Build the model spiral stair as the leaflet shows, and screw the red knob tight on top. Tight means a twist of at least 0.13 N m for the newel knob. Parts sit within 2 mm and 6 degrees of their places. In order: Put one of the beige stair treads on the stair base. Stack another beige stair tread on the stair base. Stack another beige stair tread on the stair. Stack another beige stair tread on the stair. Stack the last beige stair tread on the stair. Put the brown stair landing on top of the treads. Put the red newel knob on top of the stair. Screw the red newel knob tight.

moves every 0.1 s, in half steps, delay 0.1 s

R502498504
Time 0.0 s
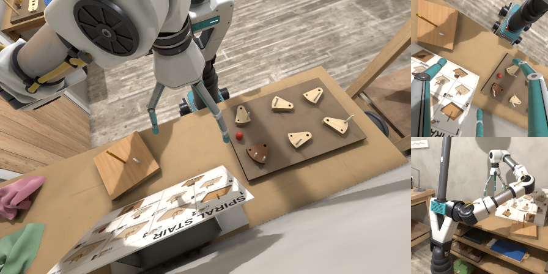C564 R483595307500600500594500534175t500404700i583548700m417548700e405562315

R502500504
Re494502501
R501500502e493496504
Re489488508
Re487486509
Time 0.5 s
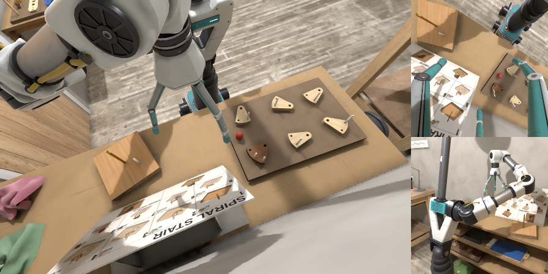C564 R483595307500600500594500534175t500404700i583548700m417548700e404562316

Re486480512
Re486478512
Re484472516
R502500504e485472515
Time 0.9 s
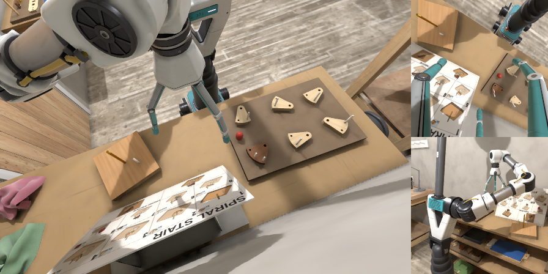C564 R483595307500600500594500534175t500404700i583548700m417548700e403558317

Re485470515
Re485470515
Re485470515
R502498504e486472512
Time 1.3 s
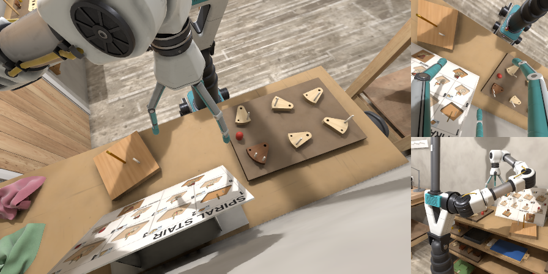C564 R483595307500600500594500534175t500404700i583548700m417548700e401552320

Re488476511
Re491478509
R500496504
R501494502e491492505
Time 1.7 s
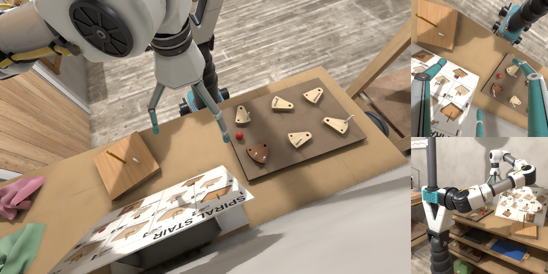C564 R483595307500600500594500534175t500404700i583548700m417548700e400547322

R501496502e496498502
Re496498502
hold
hold
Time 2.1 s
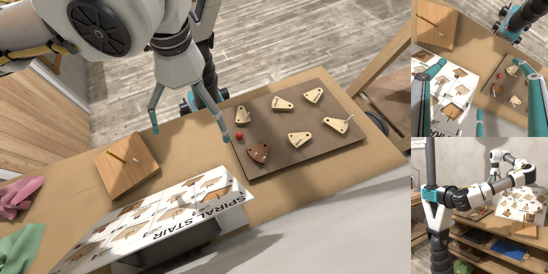C564 R483595307500600500594500534175t500404700i583548700m417548700e399546322

hold
hold
B498507496
B496519490
B493533482
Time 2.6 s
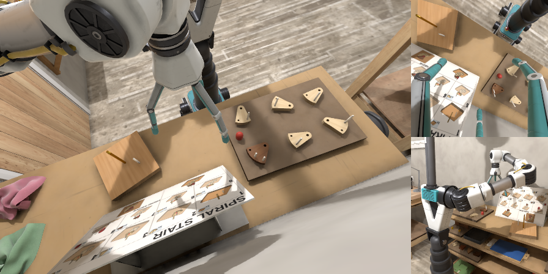C564 R483595307500600500594499533175t500404700i583548700m417548700e400545323

B490545476
B488554471
B487557469
B487557469
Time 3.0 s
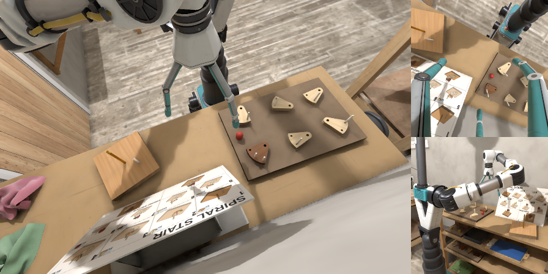C564 R492595319500600500597500526175t500404700i583548700m417548700e410545338

B488553470
B489545474
B492535480
B495523487
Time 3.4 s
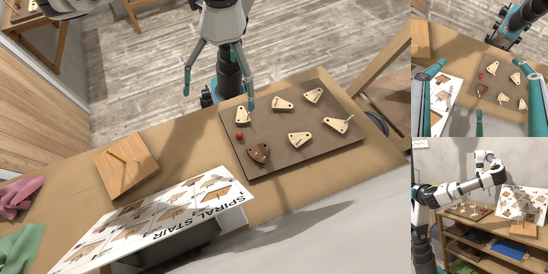C564 R502594331500600500598500518175t500404700i583548700m417548700e420545358

hold
hold
hold
hold
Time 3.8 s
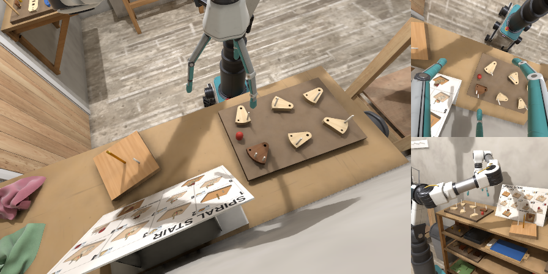C564 R502595332500600500599500516175t500404700i583548700m417548700e422546363

hold
hold
hold
hold
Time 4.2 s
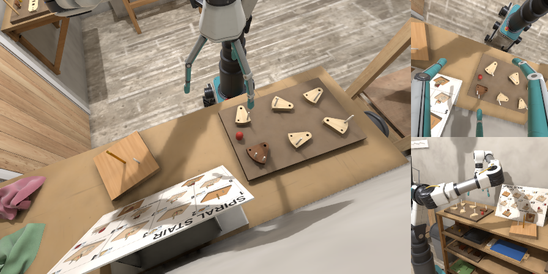C564 R502595332500600500599500516175t500404700i583548700m417548700e422546363

hold
hold
R517502502t500503500i498499500m502499500
R538508499500498500500t500508500i493496500m507496500
R578520496500494500500t500512500i490494500m510494500
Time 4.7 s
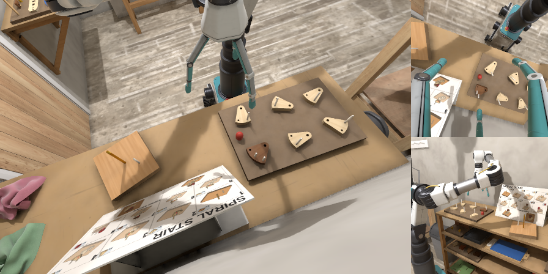C564 R503595332500600500599500516175t500405700i583548700m417548700e423545362

R612530491500492500500t500511500i490495500m510495500
R640536489500490500500t500511500i491495500m509495500
R654540489498490501500t500511500i491495500m509495500
R659542490497490499500t500511500i491494500m509494500
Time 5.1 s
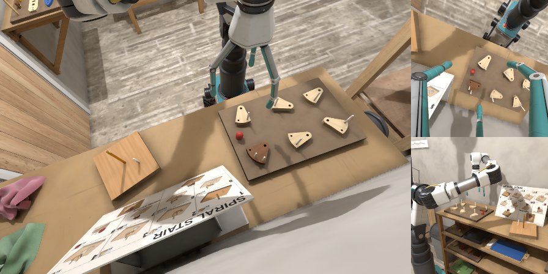C564 R518599330500600501598500520149t500420700i570541700m430541700e436545355

R661544489497490499500t500511500i491494500m509494500
R661544489499490498500t500511500i491494500m509494500
R660544488499488498500t500511500i490495500m510495500
R660542488499488498500t500511500i490495500m510495500
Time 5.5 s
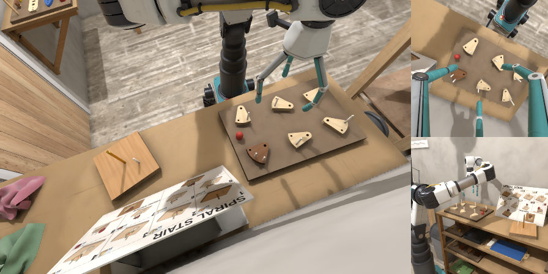C564 R545606328499600501597501526120t500435700i558533700m442533700e460547348

R659544490499488498500t500511500i490495500m510495500
R657550491497490499500t500511500i490494500m510494500
R652560490497490499500t500512500i490494500m510494500
R643570490496490497500t500511500i490494500m510494500
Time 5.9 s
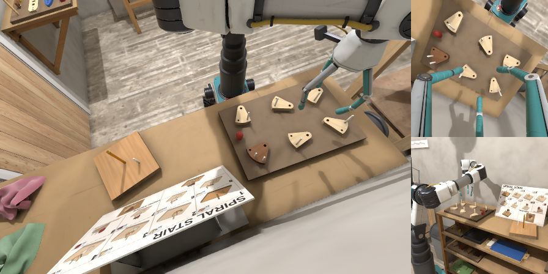C564 R571614326499600501595500532091t500449700i545526700m455526700e486551347

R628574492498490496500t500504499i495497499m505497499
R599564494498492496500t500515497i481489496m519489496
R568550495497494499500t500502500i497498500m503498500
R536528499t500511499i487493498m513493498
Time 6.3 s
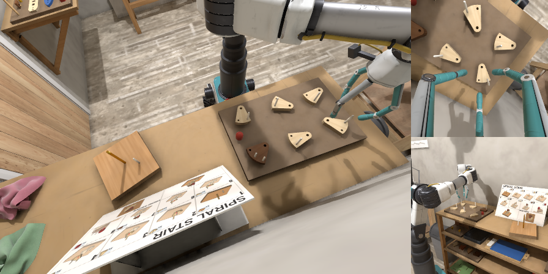C564 R593626324500600501593500537064t500462699i533519698m467519698e508558351

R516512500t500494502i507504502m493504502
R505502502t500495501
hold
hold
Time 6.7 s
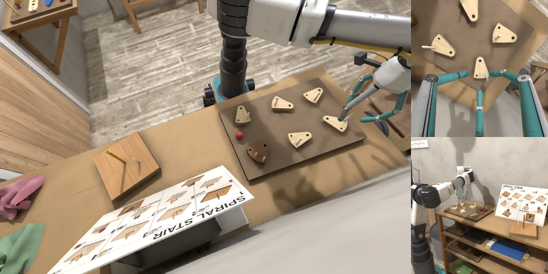C564 R597630324499600500592500539060t500463700i531518699m469518699e513560353

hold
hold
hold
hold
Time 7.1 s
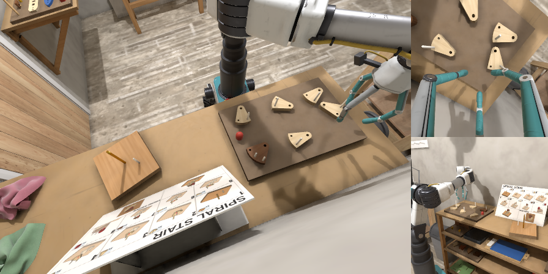C564 R597630324500600500592500539065t500461700i534519700m466520700e513560353

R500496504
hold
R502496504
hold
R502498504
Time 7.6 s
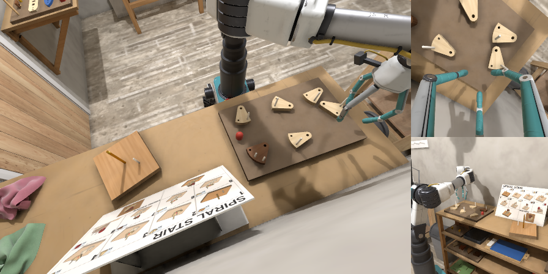C564 R597630324500600500592500539065t500461700i534519700m466520700e513560353

hold
hold
R501498506500484500500
R502498512500466500500
R502498517500448500500
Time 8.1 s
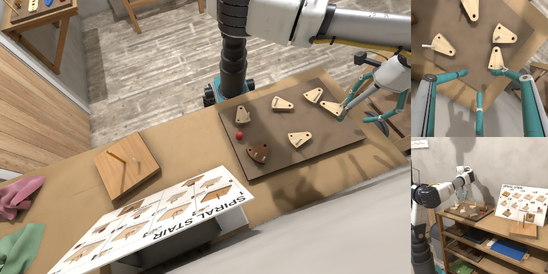C564 R597630324500600500590500543065t500461700i534519700m466519700e513560353

R503498521500434500500
R501498522500428500500
R502498524500424500500
R502500524500422500500
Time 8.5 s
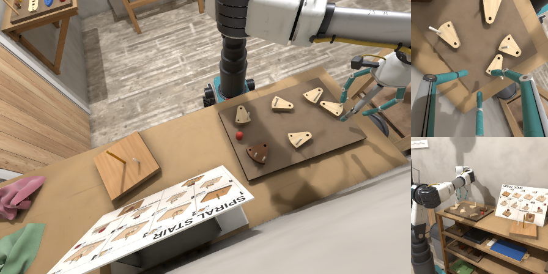C564 R598630327500600500569500572065t500461700i534519700m466519700e512560353

R502500524500422500500
R502500524500422500500
R504498523500422500500
R505498525500422500500
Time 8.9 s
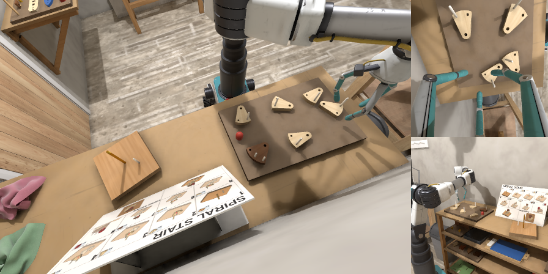C564 R598630331500600500531500595065t500461700i534519700m466519700e511560352

R505498525500422500500
R502498524500422500500
R502498524500422500500
R502498524500422500500
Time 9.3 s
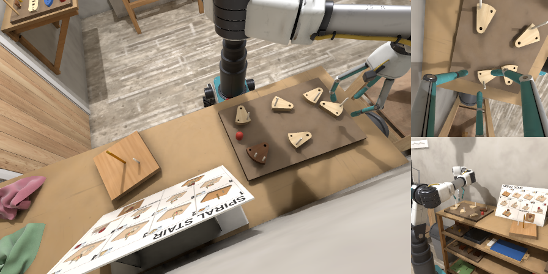C564 R598630334500600500486500599065t500461700i534519700m466519700e511561352

R502500524500422500500
R502498524500422500500
R502498524500424500500
R503498521500432500500
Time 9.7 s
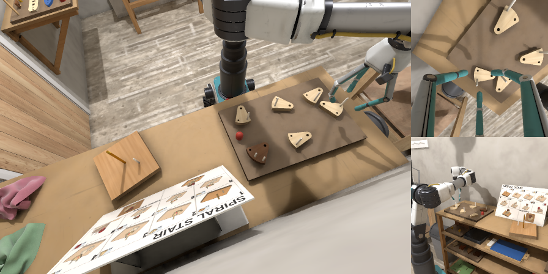C564 R598630338500600500445500583065t500461700i534519700m466519700e510561352

R502500517500444500500
R502500512500464500500
hold
hold
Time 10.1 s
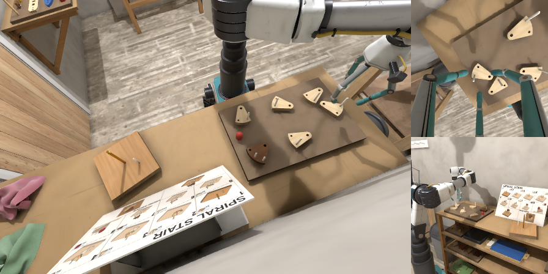C564 R599630340500600500423500563065t500461700i534519700m466519700e510561352

hold
R501498502
hold
R501504502
R501514502
R500532500498498501500
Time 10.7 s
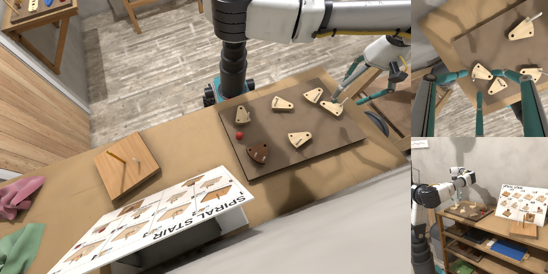C564 R599630340500600500422500562065t500461700i534519700m466519700e510561352

R499554498
R499568498
R499570498
R500560500
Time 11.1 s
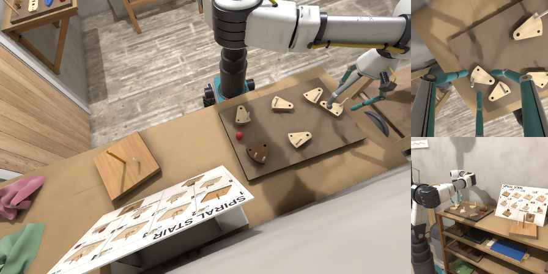C564 R599639340500600500421500561065t500461700i534519700m466519700e510565351

R501542502
R501528502
hold
hold
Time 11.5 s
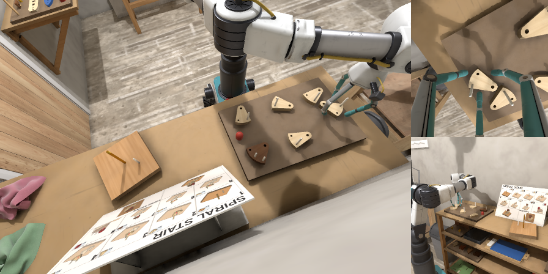C564 R598647340500600500421500561065t500461700i534519700m466519700e510570351

hold
Rt500506500i495497500m505497500
Rt500512500i490494500m510494500
Rt500505499i494497499m506497499
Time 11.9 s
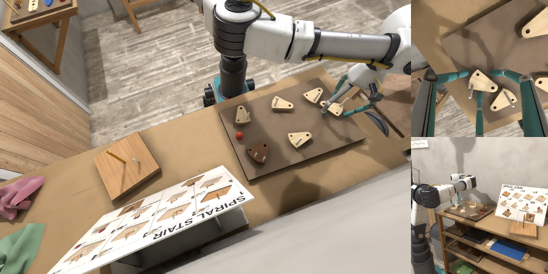C564 R598647340500600500421500561059t500464700i531518700m469518700e510570351

Rt500516496i480489495m520489495
Rt500503500i498498500m503498500
Rt500508499i490494498m510494498
Rt500519494i475485491m525485491
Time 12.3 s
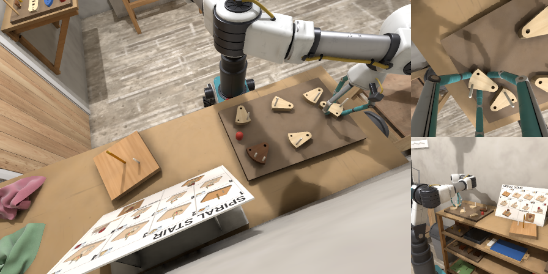C564 R598647340500600500421500561044t500472699i525514699m475514699e510570351

Rt500528490i464480485m536479485
R500490504t500523493i469483488m531482488
R500474504t500520494i471484489m529484489
R502444504t500518495i473485490m527484490
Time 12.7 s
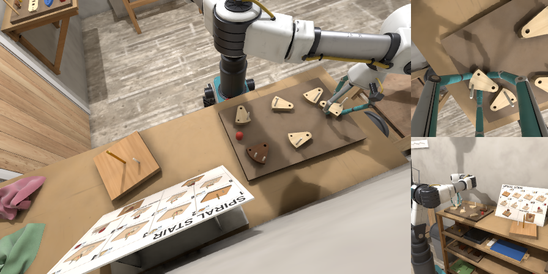C564 R598646340500600500421500561041t500474698i523514699m476514699e510570351

R501412502t500517495i474486490m526485490
R498398501
R495410503t500517496i474486491m527485490
R494438501
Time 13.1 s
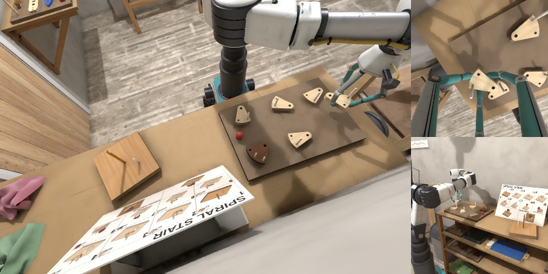C564 R598633340500600499421500561041t500474698i523514699m476514699e510564351

R496466500i473486491m528485490
Rm527486490
Rt500517495i474487491m526486491
hold
